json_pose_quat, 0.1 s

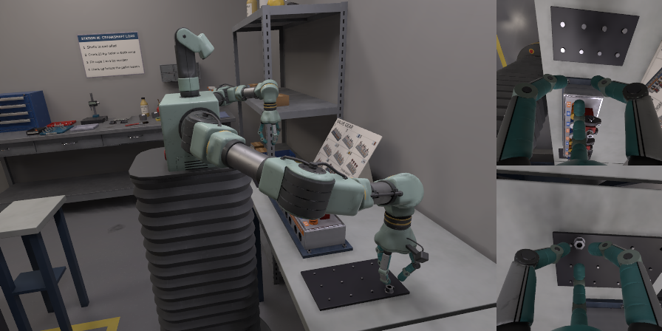R 485 -456 62, 0 0 -100, -89 46 0, 30, tips 0 -23 147, 20 12 147, -20 12 146. L 377 357 222, 0 0 -100, 82 57 0, 38, tips 0 27 147, 24 -14 147, -23 -13 147. Base. Camera 34 -1056 625, 15 93 -34, 98 -18 -6
{"right": {"position": [0.485, -0.456, 0.062], "rotation": [0.001, 0.522, -0.853, 0.001], "gripper": 0.030, "thumb": [0.000, -0.023, 0.147], "index": [0.020, 0.012, 0.147], "middle": [-0.020, 0.012, 0.146]}, "left": {"position": [0.377, 0.357, 0.222], "rotation": [0.000, -0.463, -0.887, 0.000], "gripper": 0.038, "thumb": [0.000, 0.027, 0.147], "index": [0.024, -0.014, 0.147], "middle": [-0.023, -0.013, 0.147]}, "base": [0.000, 0.000, 0.000]}

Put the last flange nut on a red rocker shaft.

{"right": {"position": [0.485, -0.455, 0.041], "gripper": 0.028, "thumb": [0.000, -0.022, 0.147], "index": [0.019, 0.011, 0.147], "middle": [-0.019, 0.012, 0.146]}, "left": {"middle": [-0.023, -0.013, 0.146]}}
